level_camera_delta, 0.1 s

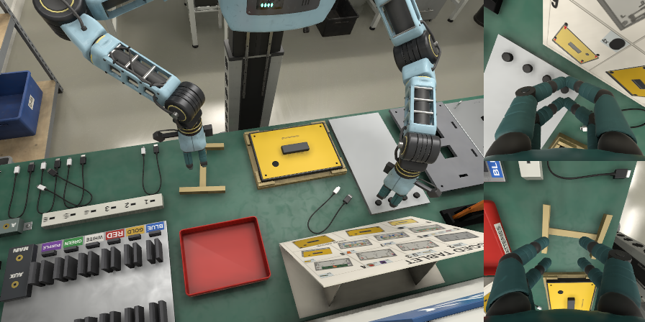R -98 699 432, 1 100 1, -21 -1 98, 42, tips 19 -30 131, 19 29 131, -19 29 131, -19 -29 131. L 467 760 340, 14 98 -14, -74 0 -67, 0, tips 19 7 128, 19 -4 128, -19 -6 128, -19 5 128. Base. Camera 1631, 4 86 51, 100 -5 0

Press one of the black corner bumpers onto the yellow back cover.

R432494480500500501501t500500499i500500500m500500500r500500500 L501509498498501499504t500505502i500493503m500496502r500506503 B500500500
